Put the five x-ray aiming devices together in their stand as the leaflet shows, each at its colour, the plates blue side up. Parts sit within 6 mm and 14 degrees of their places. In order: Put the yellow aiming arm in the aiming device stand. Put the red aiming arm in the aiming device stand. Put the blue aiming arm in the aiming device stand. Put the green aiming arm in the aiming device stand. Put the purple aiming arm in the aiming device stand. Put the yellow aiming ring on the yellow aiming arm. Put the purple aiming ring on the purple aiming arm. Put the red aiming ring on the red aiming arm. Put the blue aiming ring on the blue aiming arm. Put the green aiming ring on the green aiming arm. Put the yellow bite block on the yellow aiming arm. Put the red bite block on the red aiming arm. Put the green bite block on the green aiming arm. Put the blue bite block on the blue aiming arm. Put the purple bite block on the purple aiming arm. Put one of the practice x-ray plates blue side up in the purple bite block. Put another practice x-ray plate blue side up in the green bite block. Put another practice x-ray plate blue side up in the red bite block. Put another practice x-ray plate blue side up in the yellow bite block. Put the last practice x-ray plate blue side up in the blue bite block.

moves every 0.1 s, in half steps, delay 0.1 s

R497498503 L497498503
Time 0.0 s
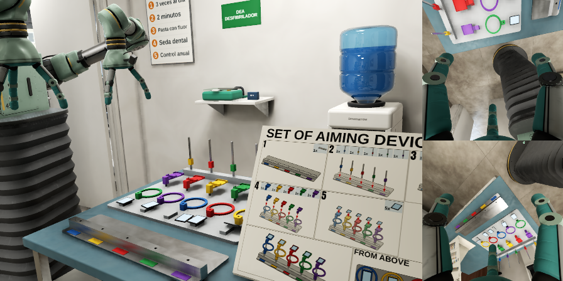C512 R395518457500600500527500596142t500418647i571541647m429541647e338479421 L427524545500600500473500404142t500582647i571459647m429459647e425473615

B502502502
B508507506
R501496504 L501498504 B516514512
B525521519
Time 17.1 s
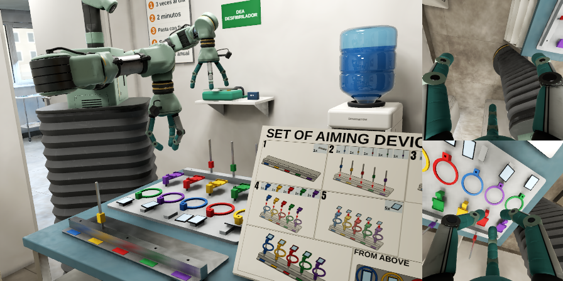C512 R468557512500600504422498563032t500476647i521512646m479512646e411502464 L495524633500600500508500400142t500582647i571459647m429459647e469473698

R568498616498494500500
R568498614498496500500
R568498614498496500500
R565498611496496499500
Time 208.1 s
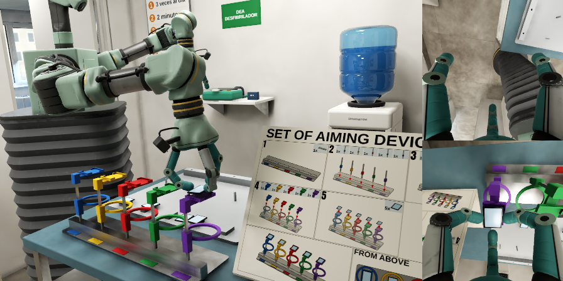C512 R495562426512599497458508591033t500474633i522514633m481511631e420510448 L475524608500600500508500400142t500582647i571459647m429459647e450473673

R496504501
R494500499
R494498499493500504500
R495500503485500511500
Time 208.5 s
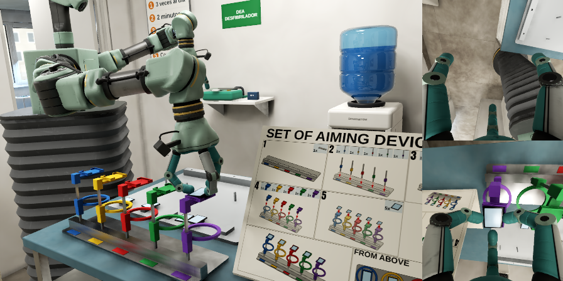C512 R495563425512599497458507591033t500474633i522514633m481511631e420511448 L476524608500600500508500400142t500582647i571459647m429459647e450473673

R496502507483500512500
R496502509489500512500
R497502505499500512500
R498500501508500516500
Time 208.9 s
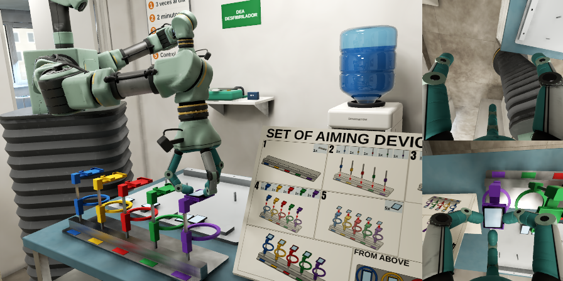C512 R494564426504599490458511590033t500474633i522514633m481511631e423510449 L476524608500600500508500400142t500582647i571459647m429459647e450473673

R500500502510500517500
R500500502509500513500t500502499i498496499
R500498502t500500501i499499500
R497498503t500498501i501501500m499500500
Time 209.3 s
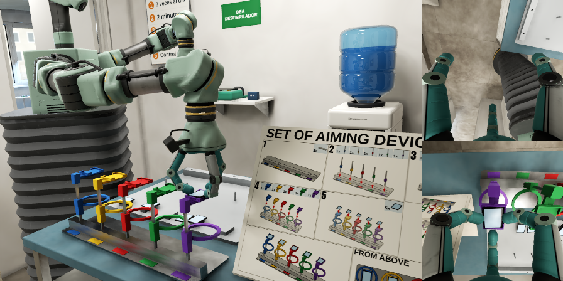C512 R494565426496600495457503590033t500475632i523513633m481511631e429509453 L476524608500600500508500400142t500582647i571459647m429459647e450473673

R497498503t500497501i502502500m498501500
R499498506t500496500i503502500m497502500
Ri502501500m496503501
hold
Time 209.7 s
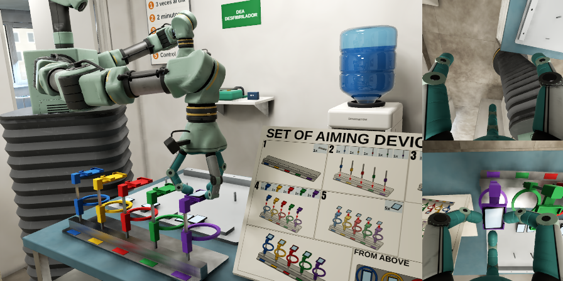C512 R495565426496600495457502590039t500471632i525515633m479513631e431509454 L476524608500600500508500400142t500582647i571459647m429459647e450473673

Rm498501500
hold
hold
R495490503
R495484503499502498500t500501500m499501501
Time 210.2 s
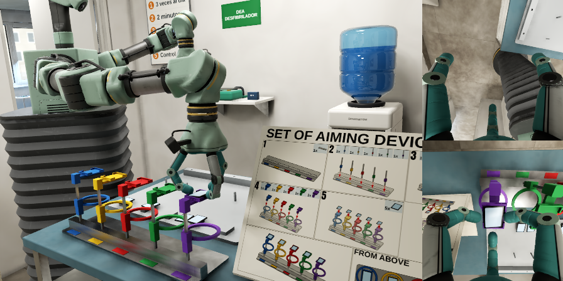C512 R495565426496600495457502590041t500470632i525515633m477514631e431509454 L476524608500600500508500400142t500582647i571459647m429459647e450473673

R495484503494502492500
R495490503491502485500m498501501
R493498502490502483500
R495504505492502484500i500499500
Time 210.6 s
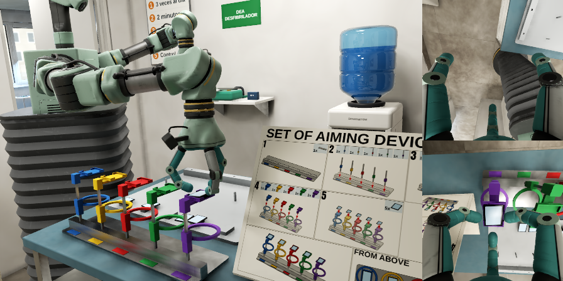C512 R495563426502600491458509591042t500471632i525515633m475515632e425510450 L476524608500600500508500400142t500582647i571459647m429459647e450473673

hold
R497500503497500495500
hold
Rt500505500i496498499m503498500
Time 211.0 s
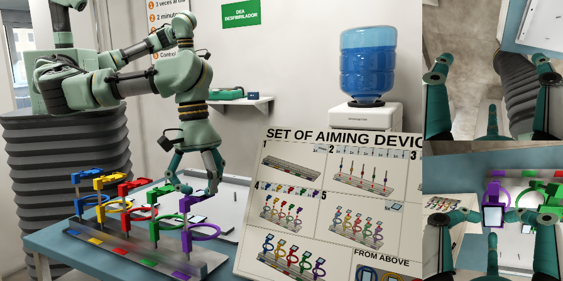C512 R495564426507599489459513590042t500471632i525514633m475515632e422511449 L476524608500600500508500400142t500582647i571459647m429459647e450473673

Ri495498499m504498500
Rt500505500i495498500m504498500
Rt500499500i499499500m501500500
R497498503t500501499i497496498m502499499
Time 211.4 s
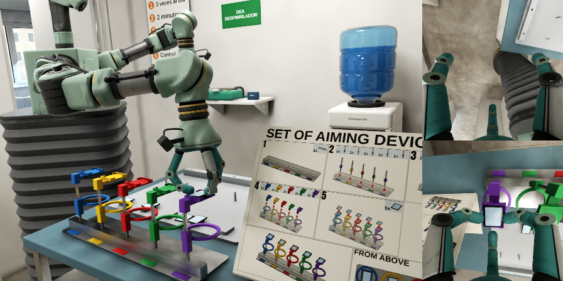C512 R495564426507599488459513590035t500474633i522514633m479513632e421511449 L476524608500600500508500400142t500582647i571459647m429459647e450473673

Rt500501498i497496497
Rt500504499i496496498m502498499
Rt500504499
Ri497496498
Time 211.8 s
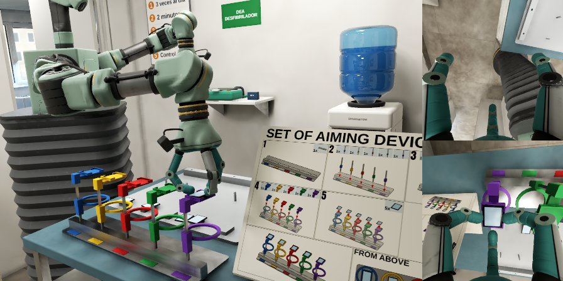C512 R495564426507599488459513590034t500474633i522514633m480512631e421511449 L476524608500600500508500400142t500582647i571459647m429459647e450473673

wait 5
R498498501
hold
hold
R497496503
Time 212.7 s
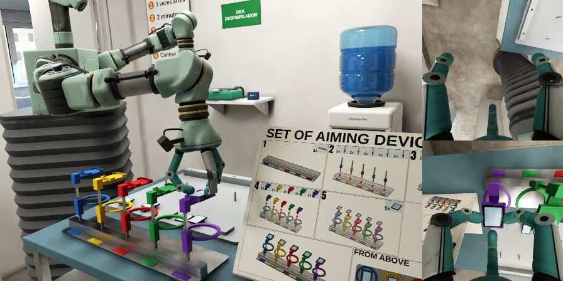C512 R495564426507599488459513590034t500474633i522514633m481511631e422511449 L476524608500600500508500400142t500582647i571459647m429459647e450473673

R497494503
R497490503
R498488501
R497486503
R497486503
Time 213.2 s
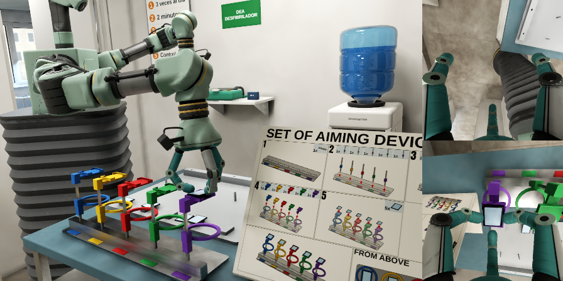C512 R495563426507599489459513590034t500474633i522514633m481511631e422510449 L476524608500600500508500400142t500582647i571459647m429459647e450473673

R497486503502500500500i498495498
R498486501501500502500
R498488501502500507500
R498486501504502509500
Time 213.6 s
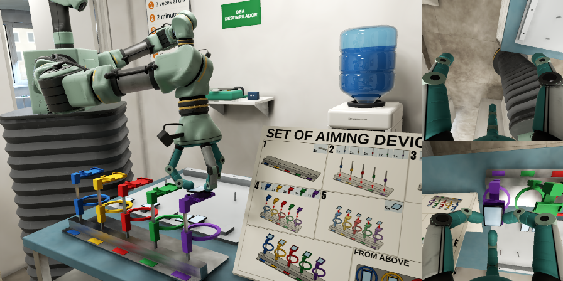C512 R495562426506599489459512590034t500474633i523514633m481511631e422510449 L476524608500600500508500400142t500582647i571459647m429459647e450473673

R500486502506502510500
R497486503506502510500
R497486503506500510500
R497486503506500508500
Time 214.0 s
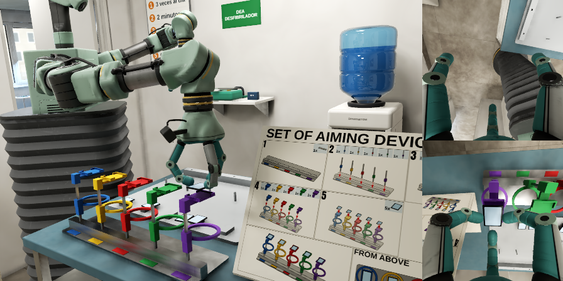C512 R495560426500600493460507591034t500474633i523513633m481511631e427508451 L476524608500600500508500400142t500582647i571459647m429459647e450473673

R498488501
R497492503501500502500
hold
hold
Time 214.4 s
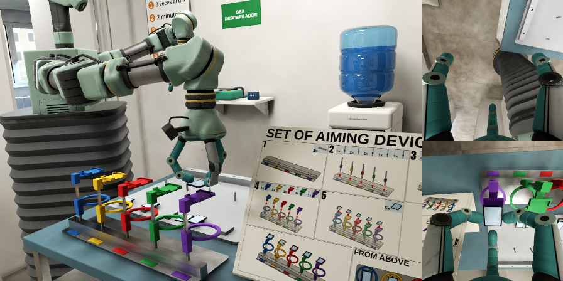C512 R495559426497600495459503591034t500474633i523513633m481511631e430507453 L476524608500600500508500400142t500582647i571459647m429459647e450473673

hold
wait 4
R495500503503500488500
R496504501503500478500
R494508500505500470500
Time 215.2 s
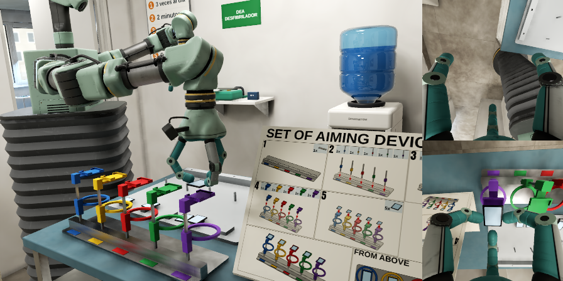C512 R495559427500600496459504591034t500474633i523513633m481511631e429507453 L476524608500600500508500400142t500582647i571459647m429459647e450473673

R496508501506500468500
R495508503504500476500
R497508503
R497508503
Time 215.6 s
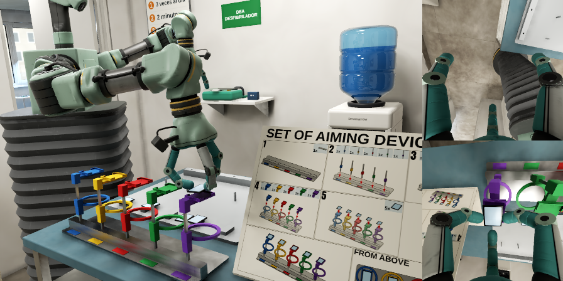C512 R495561426516599498460508591034t500474633i523513633m481511631e417510447 L475524608500600500508500400142t500582647i571459647m429459647e450473673

R498508501
hold
R494500499
R494500500492500506500
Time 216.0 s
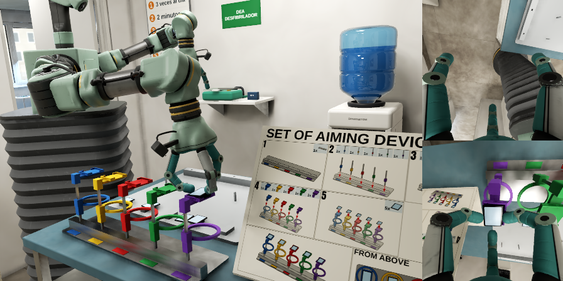C512 R495563426516599498460508591034t500474633i523513633m481511631e417511447 L476524608500600500508500400142t500582647i571459647m429459647e450473673

R495502503485500511500
R498502508483500512500
R496500507489500510500
R497500505499500512500
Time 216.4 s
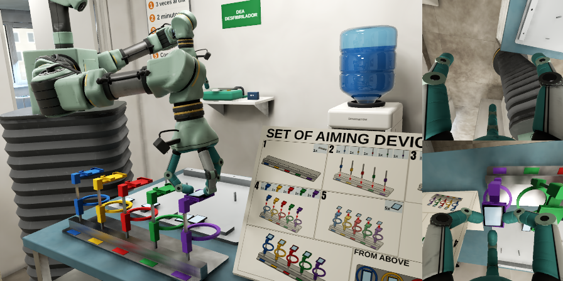C512 R495564426511599491460513591034t500474633i523513633m481511631e419511447 L476524608500600500508500400142t500582647i571459647m429459647e450473673

R498502501508502516500
R502500500512502517500
R502500500509502513500t500503498i498497499
R501498502504500507500t500501500i499499500
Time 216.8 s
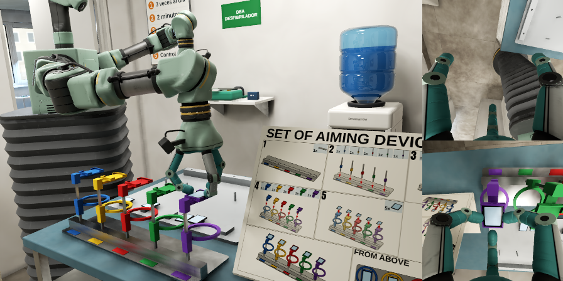C512 R495565426502600495460505591034t500474633i523513633m481511631e425510451 L476524608500600500508500400142t500582647i571459647m429459647e450473673

Rt500499500i501500500m499500500
Rt500498500i502501500m498501500
hold
Ri500500499m497502501
Rt500498500i501500500m496503501
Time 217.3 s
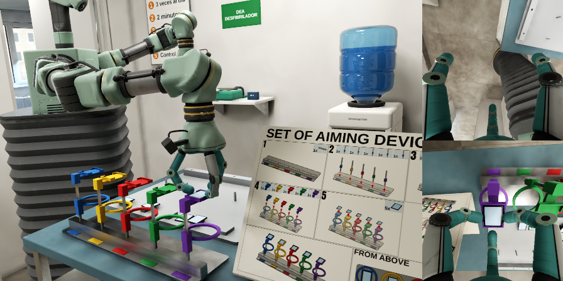C512 R495565426500600496459503591037t500472633i525514633m479512631e428510452 L476524608500600500508500400142t500582647i571459647m429459647e450473673

R499496504t500499500
hold
hold
hold
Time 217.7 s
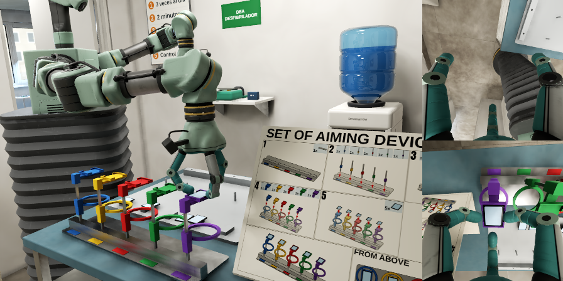C512 R495565426500600496459503591041t500471633i525514633m476514632e428510453 L476524608500600500508500400142t500582647i571459647m429459647e450473673

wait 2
R496478507
R495460513500496500500
R494456523500476500500
R492468533500454500500
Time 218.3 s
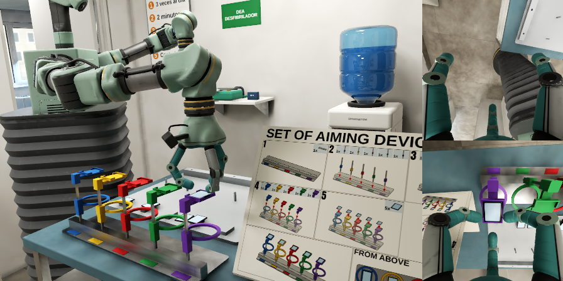C512 R495561427500600496458503591041t500471633i525514633m475514632e428509452 L476524608500600500508500400142t500582647i571459647m429459647e450473673

R489488543502434500500
R488500549501424502500
R486510554501420502500
R488512557501418502500
